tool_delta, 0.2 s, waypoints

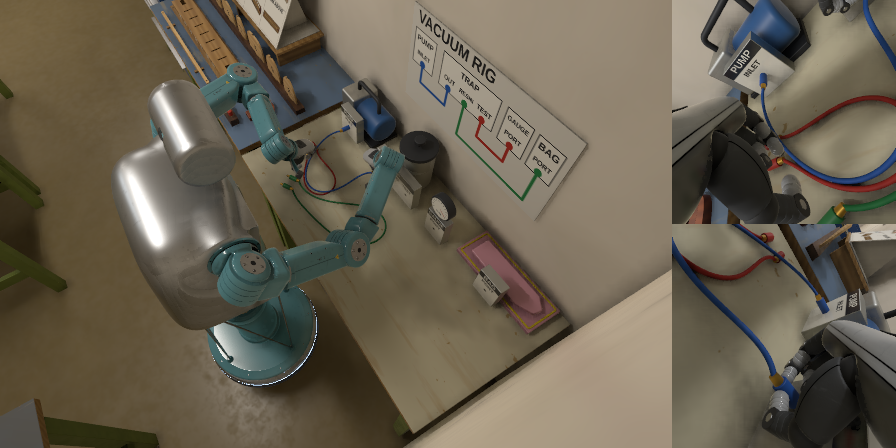R 67 1145 847, 22 97 13, -51 0 86, 2, tips 18 34 106, 19 58 107, 6 45 63. L -177 1115 869, -15 98 12, -61 0 -79, 14, tips 17 -26 107, 17 -68 108, 6 -43 74. Base. Camera 1179, -5 87 49, 100 6 0

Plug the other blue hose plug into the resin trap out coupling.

R495500500500500500498t501515492i502484490m500500501 L500499500500500500499t500500500i500500500 B500500500
